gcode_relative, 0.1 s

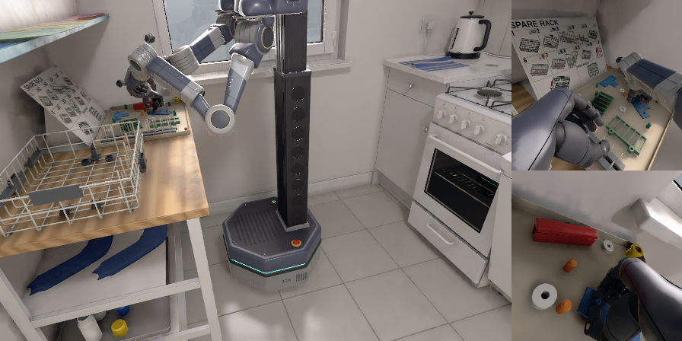R 490 -332 825, 1 -1 -100, -47 -89 0, 2, tips 17 32 106, 19 54 107, 6 44 74, -10 40 66, -22 39 60. L 452 18 1033, -35 -61 -71, -86 51 0, 21, tips 15 -29 124, 21 -65 125, 4 -65 125, -12 -65 122, -27 -67 109. Base. Camera 340 1257 1328, -19 -85 -50, -97 25 -6

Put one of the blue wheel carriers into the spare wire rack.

T1 G91 G1 X-0.2 Y0.0 Z2.0 A0.0 B0.0 C0.0 S0.7
T1 M100 (thumb) -0.1 1.9 -1.4
T1 M100 (index) 0.2 0.2 -1.2
T2 G91 G1 X0.0 Y0.0 Z0.0 A0.0 B0.0 C0.0 S20.6
